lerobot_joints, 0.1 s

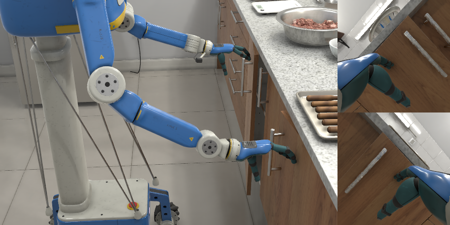R joints 1 29 -12 62 13 11 19, 573 -394 736, 56 0 -83, 83 0 56, 96, tips 15 -12 123, 21 106 124, 4 106 125. L joints 0 16 5 64 -55 12 68, 575 367 735, 56 0 -83, -83 0 -56, 96, tips 15 12 123, 21 -105 124, 4 -106 125. Torso joints 715. Base. Camera 273 -1526 1555, 0 88 -48, 100 -2 -4
{"right_j1.pos": 1.4, "right_j2.pos": 29.4, "right_j3.pos": -12.4, "right_j4.pos": 62.3, "right_j5.pos": 13.1, "right_j6.pos": 10.6, "right_j7.pos": 18.9, "right_grip.pos": 100, "right_thumb_x.pos": 15.0, "right_thumb_y.pos": -12.0, "right_thumb_z.pos": 123.1, "right_index_x.pos": 21.2, "right_index_y.pos": 105.5, "right_index_z.pos": 124.3, "right_middle_x.pos": 4.0, "right_middle_y.pos": 106.2, "right_middle_z.pos": 125.3, "left_j1.pos": 0.5, "left_j2.pos": 15.7, "left_j3.pos": 5.3, "left_j4.pos": 64.3, "left_j5.pos": -55.0, "left_j6.pos": 12.5, "left_j7.pos": 67.6, "left_grip.pos": 100, "left_thumb_x.pos": 15.2, "left_thumb_y.pos": 12.0, "left_thumb_z.pos": 123.1, "left_index_x.pos": 21.2, "left_index_y.pos": -105.4, "left_index_z.pos": 124.3, "left_middle_x.pos": 4.1, "left_middle_y.pos": -106.2, "left_middle_z.pos": 125.3, "t1.pos": 715.4, "forward.pos": 0.0, "left.pos": 0.0, "turn_left.pos": 0.0}

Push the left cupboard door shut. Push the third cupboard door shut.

{"right_j1.pos": 5.5, "right_j2.pos": 29.3, "right_j3.pos": -13.6, "right_j4.pos": 58.1, "right_j5.pos": 13.3, "right_j6.pos": 10.7, "right_j7.pos": 19.7, "right_grip.pos": 100, "right_thumb_x.pos": 15.0, "right_thumb_y.pos": -11.9, "right_thumb_z.pos": 123.1, "right_index_x.pos": 21.2, "right_index_y.pos": 105.6, "right_index_z.pos": 124.3, "right_middle_x.pos": 4.0, "right_middle_y.pos": 106.1, "right_middle_z.pos": 125.3, "left_j1.pos": 4.6, "left_j2.pos": 15.1, "left_j3.pos": 7.1, "left_j4.pos": 59.9, "left_j5.pos": -57.8, "left_j6.pos": 13.5, "left_j7.pos": 68.6, "left_grip.pos": 100, "left_thumb_x.pos": 15.2, "left_thumb_y.pos": 11.9, "left_thumb_z.pos": 123.1, "left_index_x.pos": 21.2, "left_index_y.pos": -105.6, "left_index_z.pos": 124.3, "left_middle_x.pos": 4.1, "left_middle_y.pos": -106.2, "left_middle_z.pos": 125.3, "t1.pos": 714.8, "forward.pos": 0.1, "left.pos": -0.2, "turn_left.pos": 0.0}
